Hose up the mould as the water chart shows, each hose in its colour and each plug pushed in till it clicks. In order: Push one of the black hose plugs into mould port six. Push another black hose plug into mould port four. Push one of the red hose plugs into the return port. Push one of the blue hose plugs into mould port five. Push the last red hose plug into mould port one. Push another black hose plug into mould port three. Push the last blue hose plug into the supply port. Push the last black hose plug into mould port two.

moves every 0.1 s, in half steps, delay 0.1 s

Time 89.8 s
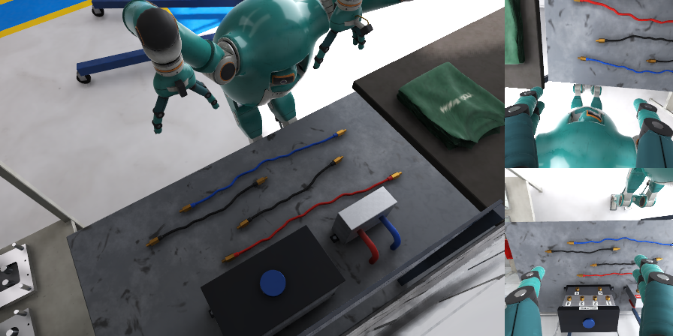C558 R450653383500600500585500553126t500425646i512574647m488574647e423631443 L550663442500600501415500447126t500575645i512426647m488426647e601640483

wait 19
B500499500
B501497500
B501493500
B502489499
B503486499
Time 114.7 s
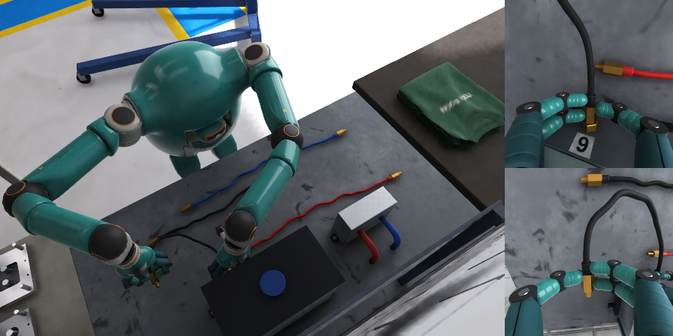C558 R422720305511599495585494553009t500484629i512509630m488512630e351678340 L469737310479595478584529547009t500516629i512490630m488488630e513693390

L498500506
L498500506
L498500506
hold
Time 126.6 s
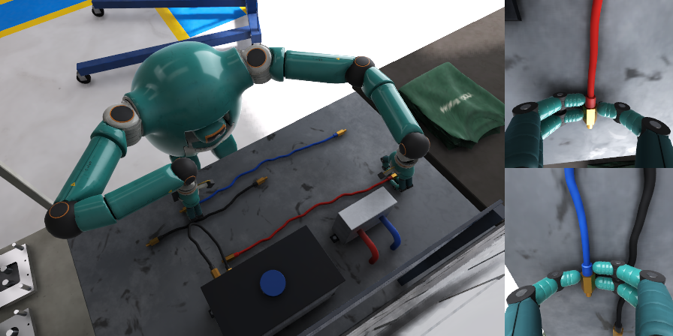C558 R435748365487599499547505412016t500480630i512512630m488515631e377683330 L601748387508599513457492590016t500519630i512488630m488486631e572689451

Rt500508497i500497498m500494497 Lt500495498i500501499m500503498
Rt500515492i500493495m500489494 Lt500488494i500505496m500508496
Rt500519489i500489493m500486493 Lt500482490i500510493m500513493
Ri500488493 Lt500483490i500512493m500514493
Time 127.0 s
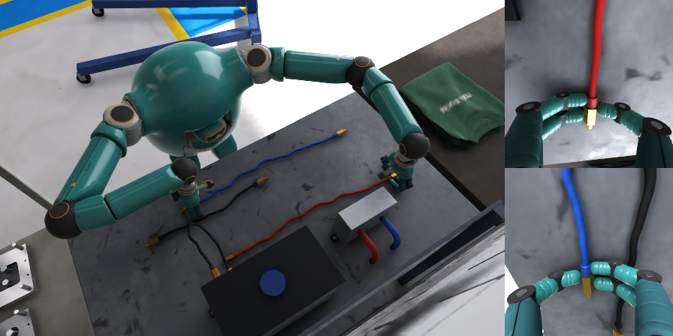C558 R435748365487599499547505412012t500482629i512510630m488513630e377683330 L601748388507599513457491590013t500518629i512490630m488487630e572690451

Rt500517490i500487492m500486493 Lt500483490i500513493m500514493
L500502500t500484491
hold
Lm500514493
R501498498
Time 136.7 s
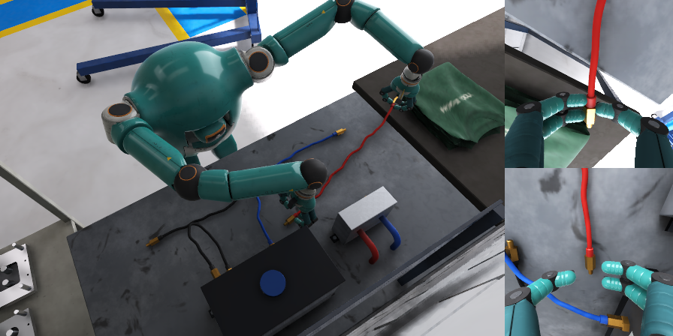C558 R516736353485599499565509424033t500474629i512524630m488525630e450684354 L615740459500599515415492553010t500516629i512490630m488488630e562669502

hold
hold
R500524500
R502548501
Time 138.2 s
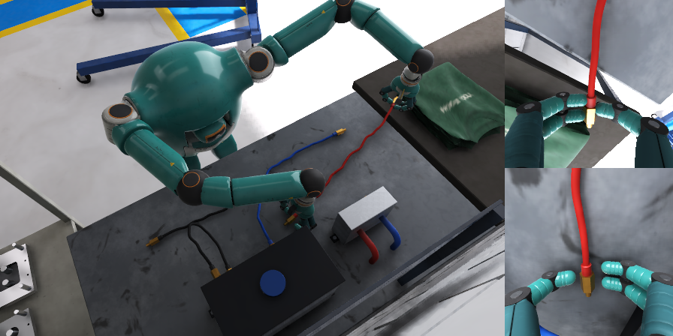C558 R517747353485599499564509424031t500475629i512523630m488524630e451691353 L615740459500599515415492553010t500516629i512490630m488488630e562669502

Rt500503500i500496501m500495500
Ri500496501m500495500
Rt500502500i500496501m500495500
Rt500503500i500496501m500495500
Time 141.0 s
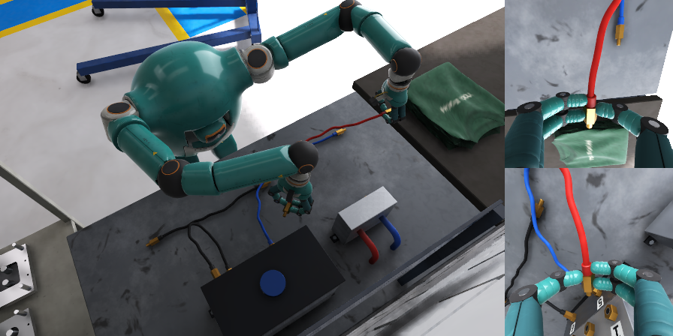C558 R512717351491599494592506461010t500484629i512510630m488512630e444672350 L594715427509599507467496594010t500516629i512491630m488488630e567670493

R489488491501476498500 L450494444496536502500
R489490491501476498500 L450498444496536502500
R489494488501474498500 L452502442497536500500
R490496487500474497500 L453504441497536500500
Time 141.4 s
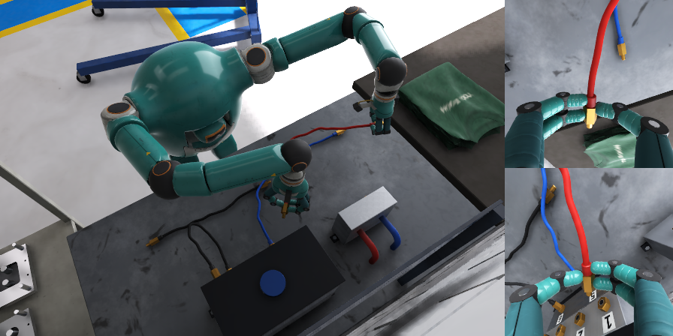C558 R510714349494600492598504480010t500484629i512510630m488512630e440670347 L582714414510599503495498600010t500516629i512491630m488488630e569672485

R489498486500476497500 L454506442497538500500
R490498487501476498500 L453510444496538499500
R490500490501474498500 L452512442496536499500
R488502490500474497500 L450514441497536500500
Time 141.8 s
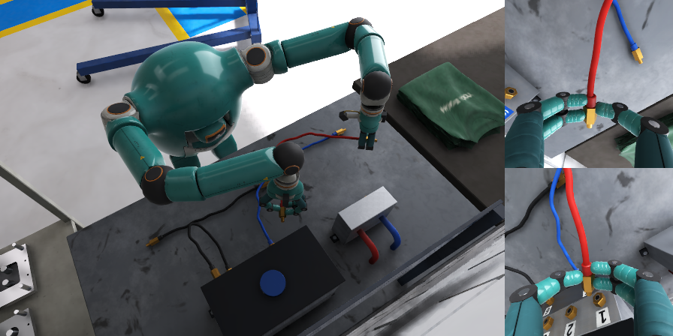C558 R507714346497600492600503499010t500484629i512510630m488512630e436670344 L572716401511599498524500597010t500516629i512491630m488488630e571675475

R488504490500476497500 L448516440497536500500
R489508491500476497500 L446522443497538500500
R488510496501474498500 L446528446497538500500
R488510498501474498500i500486491 L445534447497536500500
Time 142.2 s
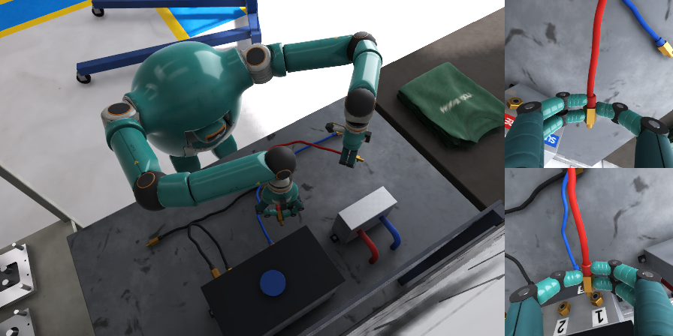C558 R505715344501600491598500519010t500484629i512510630m488512630e432672341 L561720388510599493550501586010t500516629i512491630m488488630e572679463

R490514500500476497500 L444536449497536500500e496516448
R490514500500476497500e479506488 L447536451497538500500
R492512501501476498500e482502490 L454532455496536499500
R494510498501476498500 L467528458497534500500
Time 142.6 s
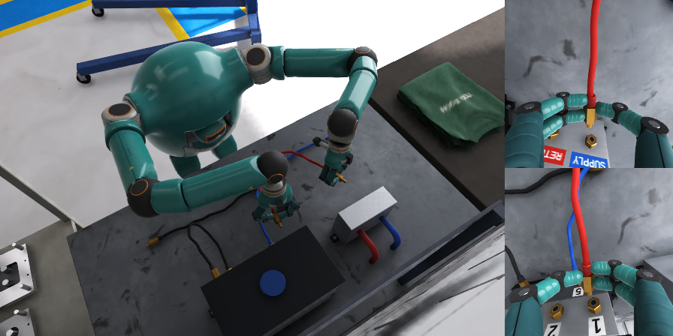C558 R503718343505600492593499538010t500484629i512510630m488512630e427674338 L548727376507599489573503569010t500516629i512491630m488488630e571683451

R499510494501478498500 L480522461497532500500
R506508487501484498500 L496514461497522500500
R509504479501492498500 L509506464497510500500
R508500484 L510500475500504500500
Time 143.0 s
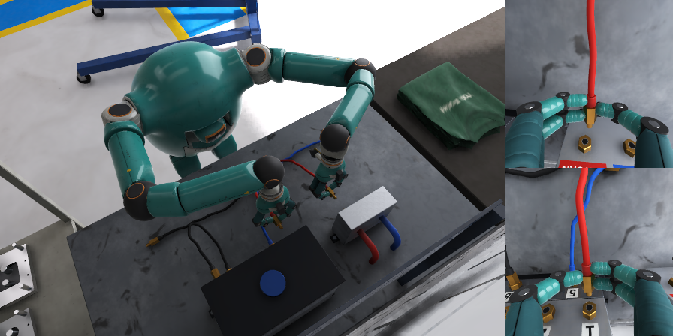C558 R503720342507600494586497552010t500484629i512510630m488512630e425675337 L543732367504599485586504551010t500516629i512491630m488488630e570687444

R506500492 L506500489500502500500
R504500498 L504500495
L504498498
R501498498
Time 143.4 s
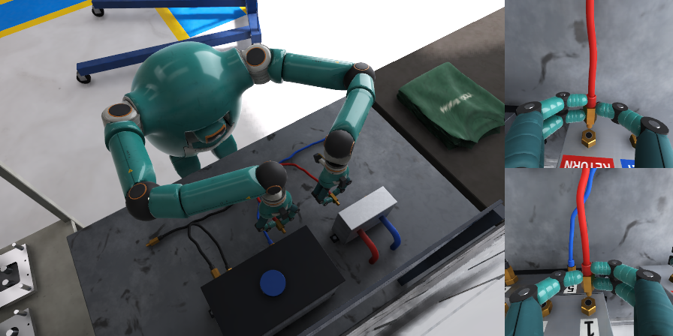C558 R504720339507600494585497553010t500484629i512510630m488512630e426676337 L545732364504599485587504549010t500516629i512491630m488488630e569688441

hold
hold
hold
R501500498497502500500 L501500498503500500500
R502500494494506498500 L502502494504498501500
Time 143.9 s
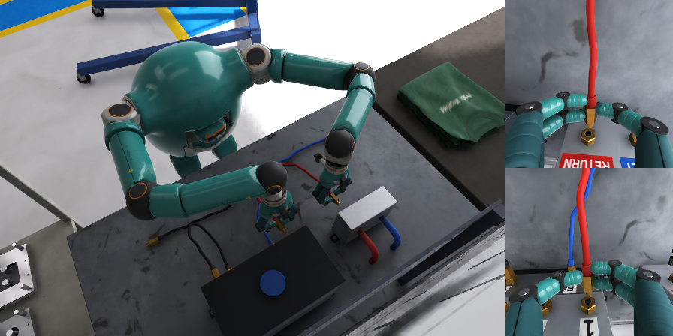C558 R504720339508600494585497553010t500484629i512510630m488512630e427676338 L545732363504599485587504549010t500516629i512491630m488488630e569687441

R502500491495508496500 L503502490
R502500491 L503500490502500501500
R504500493 L505500491
R505500494i500485490 L508500491
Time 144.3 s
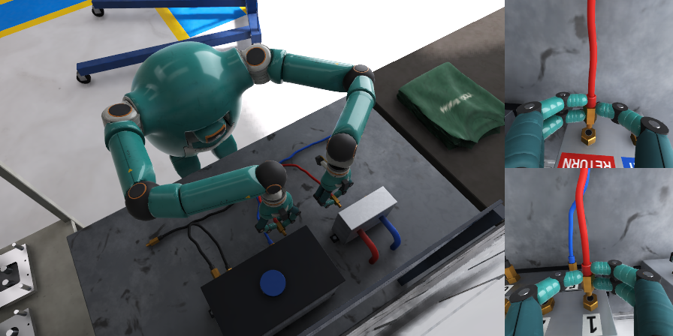C558 R505720338509599491587497549010t500484629i512510630m488512630e426676337 L546732362503599487587504549010t500516629i512491630m488488630e568688439

R505498494 L508500491
R505498494 L505500491
R505500491 L503500490
R506500489 L506498489
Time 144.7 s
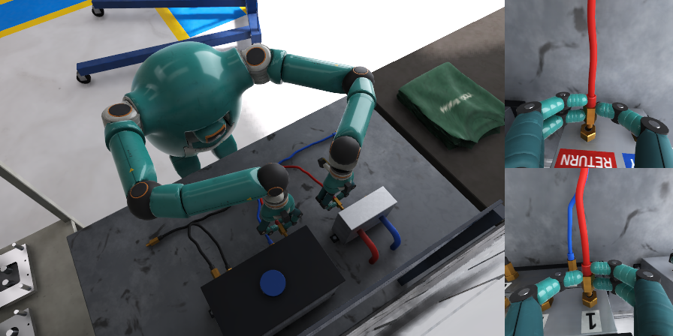C558 R506720336509599491587497549010t500484629i512509630m488512630e427676338 L548733360503599487587504549010t500516629i512491630m488488630e568688438

R508500491 L508498491
R506500489 L509502489
R507500488 L509502486
R510500485 L509500486
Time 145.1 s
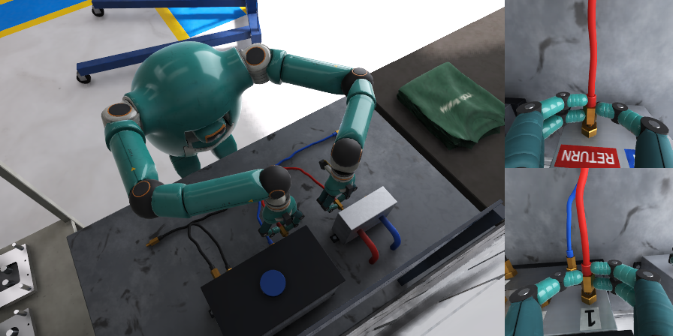C558 R507720335509599491587497550010t500484629i512509630m488512630e428676338 L548732358503599487587504549010t500516629i512491630m488488630e567688436

R510500485 L510500488
R511500483 L511502483
R511500480 L514502480
R512500479 L514502480
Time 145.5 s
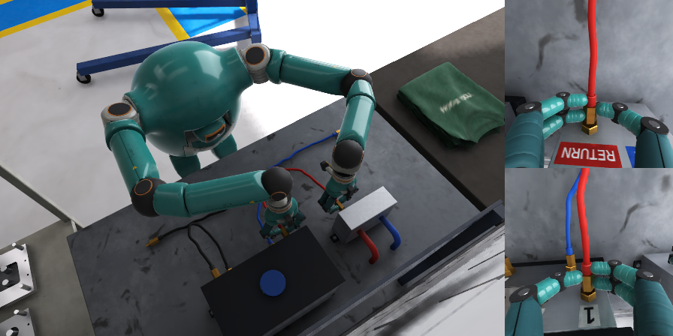C558 R508720334508599491587497550010t500484629i512509630m488512630e430676339 L549732357503599487587504549010t500516629i512491630m488488630e566688435

hold
R507500488i500487492 L509502489t500484490i500512493
R505500491 L506502492
R503500497 L505502497
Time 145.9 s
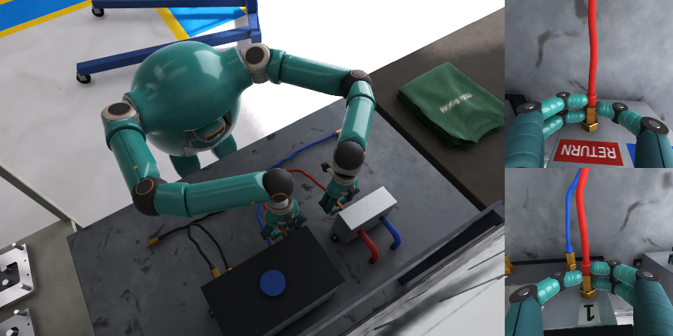C558 R508720333508599491587497550009t500484630i512509630m488512630e430676339 L549732356503599487587504549009t500516629i512491630m488488630e566688434

R500500500 L502502501
R497500503 L499504504
R496500505 L499504504
hold
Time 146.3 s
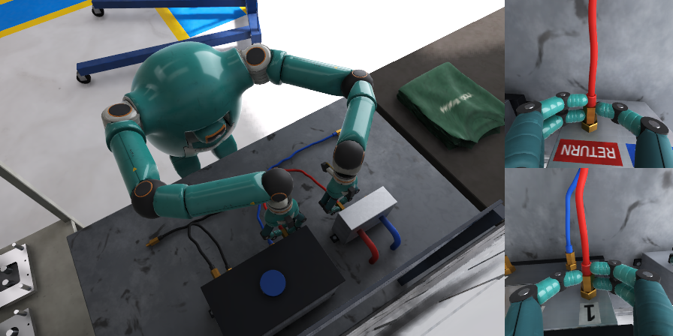C558 R508720333509599491587497549009t500484630i512509630m488512631e429676339 L549732356503599487587504549010t500516629i512491630m488488630e567688435

hold
R500500500t500511493i500491495m500490495 L500502500t500489493i500508495m500509495
R501498498t500503499i500498499m500497499 L501500498t500497499i500502499m500502499
Rt500499500i500501500m500501500 Lt500501500i500499500m500499500
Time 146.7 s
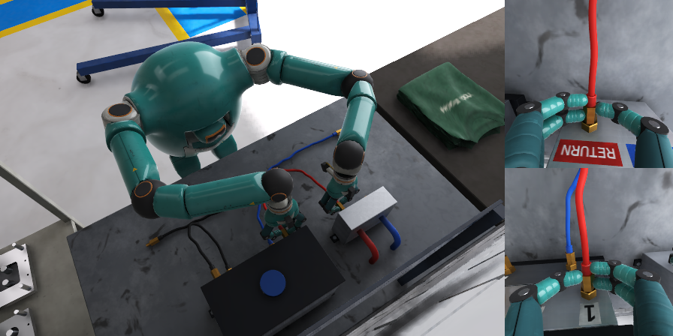C558 R508720333509599491587497549010t500484630i512509630m488512631e429676339 L549732356503599487587504549010t500516629i512491630m488488630e567688435

R500496500t500498500i500502500m500503500 L500498500t500503500i500498500m500498500
R495480509t500497499i500503499m500504499 L495482509t500504500i500497500m500496500
R485460519500502500500t500495500i500507500m500506500 L492462519500498500500t500505500i500493500m500494500
R472452521499512502500t500491500i500513500m500510500e482468500 L492452529500488500500t500508500i500487500m500490500
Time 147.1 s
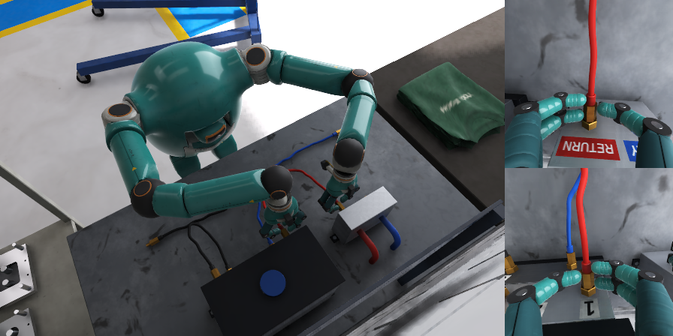C558 R507716334509599491587497549015t500481630i512512630m488515630e429675339 L549729357503599487587504550016t500520629i512488630m488485630e567688435

R459456518500522503500t500494500e473470496 L495456537503476500500t500506500
R442472514502530504500e459478487 L503472547503468500500t500503500e510476529
R428490509502536504500 L508490556503464500500m500497500e513482541
R417498504502538504500 L512498561504462498500e515488551
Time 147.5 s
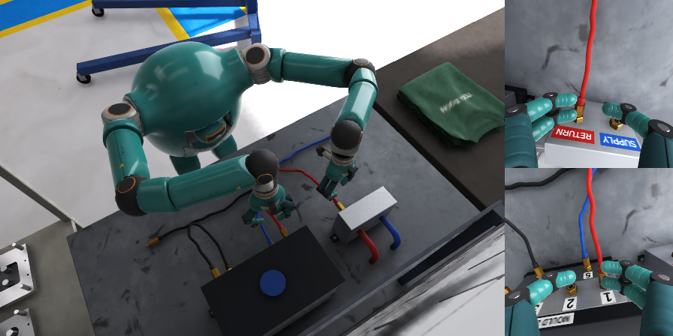C558 R497709338505599490595498533032t500474629i512524631m488524631e423670337 L549722367506599489576503565032t500526629i512476630m488477630e568683440

R409506501502538504500 L512506564506462499500
R408506499502536504500e420490484 L512506564504464501500
R409506501502536504500e417480491 L512504564503464500500
R411504505502536504500e420480497 L514504565504462498500
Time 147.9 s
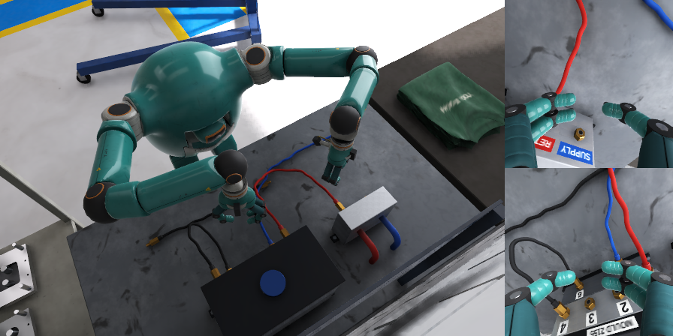C558 R477710338500599489600500505033t500474630i512524631m488524631e407668333 L551723381509599494554501584033t500526629i512476630m488476630e571681452

R414504504502536504500 L514508565506462499500
R414506504502538504500 L512510564504464501500
R412510503502538504500 L513508563503464500500
R409512503502536504500 L512508564503462500500
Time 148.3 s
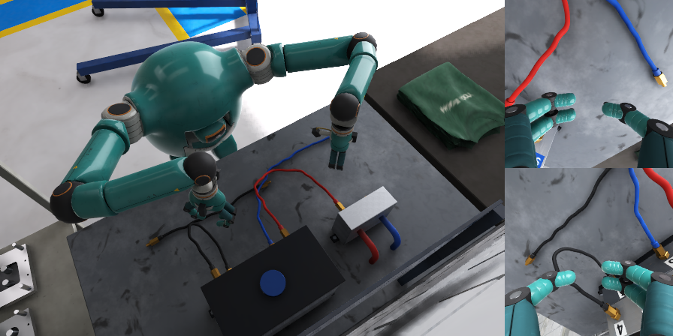C558 R457711339495599491597502476033t500474630i512524631m488524631e389665332 L555724395511599499528498596033t500526629i512475630m488476630e572679464

R411516502502536504500 L512508564504462498500
R412522500502536504500 L512508564506462499500
R412526500502538504500 L512510564504462501500
R413532499502538504500 L514508565503464500500
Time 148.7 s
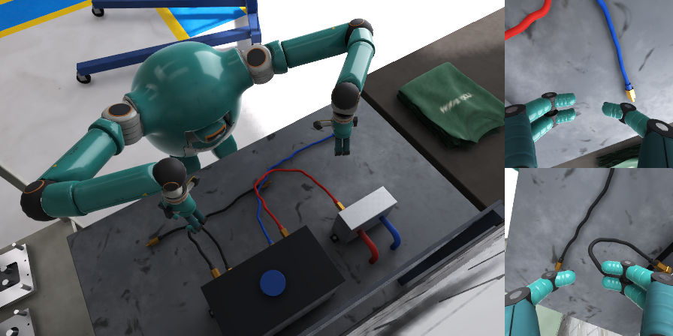C558 R437715339491599493587505450033t500474630i512524631m488524631e371667335 L557726410511599505500495600033t500526629i512475630m488476630e571676477

R417536497502536504500 L514508565504464498500
R423544496502536504500 L513510563504462498500
R430550494502536504500 L513514557504464501500
R444550493502534504500 L512522549504466501500
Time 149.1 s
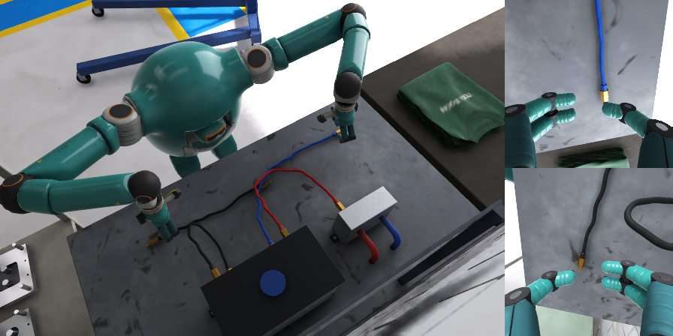C558 R419724339487599498569507428033t500474630i512524631m488524631e354670341 L560728424510599510471493596033t500526629i512475630m488476630e568672491

R457550496500530503500 L509528536503468500500
R476548498500520503500 L506532521501480498500
R488540498502510501500 L501532508501490498500
R497524497 L500524503
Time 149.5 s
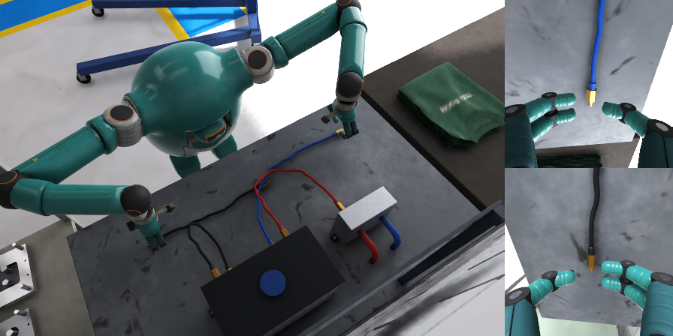C558 R411734338485599501554509416033t500474630i512524631m488524631e346673345 L562735431508599513454492588033t500526629i512475630m488476630e564670498

R500510497
L502502501
hold
hold
